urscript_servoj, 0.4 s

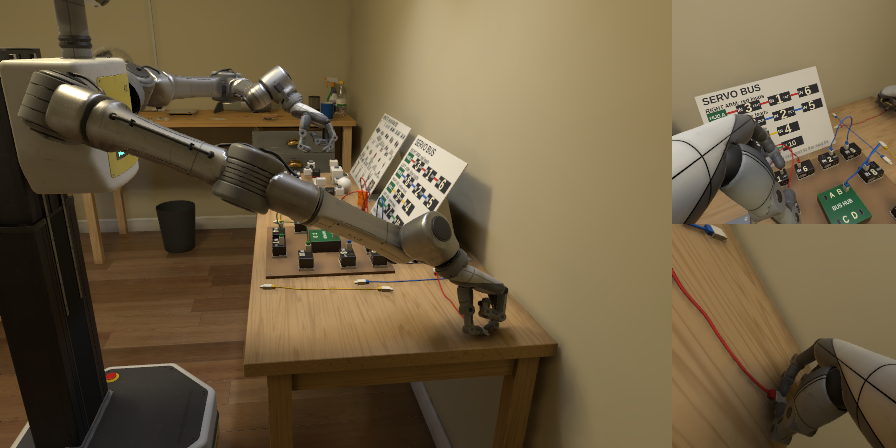R joints 68 37 -94 39 60 -30 29, 880 -418 765, 7 -37 -93, 99 16 1, 0, tips 18 40 121, 24 63 122, 7 48 69, -11 46 61. L joints 61 70 -59 133 52 -61 92, 598 150 1011, -1 -41 -91, -100 1 1, 15, tips 16 -28 122, 18 -73 124, 6 -47 80, -11 -44 71. Torso joints 680. Base. Camera 488 -1170 1285, 12 93 -35, 99 -12 1
servoj([1.1837, 0.6408, -1.6386, 0.6812, 1.0518, -0.5236, 0.5036]) # right
rq_move(255) # right
set_thumb([0.018, 0.040, 0.121]) # right
set_index([0.024, 0.063, 0.122]) # right
set_middle([0.007, 0.048, 0.069]) # right
set_ring([-0.011, 0.046, 0.061]) # right
servoj([1.0612, 1.2266, -1.0344, 2.3184, 0.9157, -1.0657, 1.5986]) # left
rq_move(217) # left
set_thumb([0.016, -0.028, 0.122]) # left
set_index([0.018, -0.073, 0.124]) # left
set_middle([0.006, -0.047, 0.080]) # left
set_ring([-0.011, -0.044, 0.071]) # left
set_torso([0.680])
set_base([0.000, 0.000, 0.0000])

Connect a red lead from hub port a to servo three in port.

servoj([1.2104, 0.7147, -1.6231, 0.8211, 0.9875, -0.5863, 0.5712]) # right
set_thumb([0.019, 0.058, 0.113]) # right
set_index([0.022, 0.046, 0.113]) # right
set_middle([0.007, 0.048, 0.068]) # right
set_ring([-0.011, 0.046, 0.060]) # right
servoj([1.0612, 1.2282, -1.0336, 2.3211, 0.9155, -1.0663, 1.6000]) # left
rq_move(218) # left
set_thumb([0.016, -0.029, 0.122]) # left
set_index([0.018, -0.073, 0.123]) # left
set_middle([0.006, -0.047, 0.079]) # left
set_base([0.000, 0.000, 0.0002])
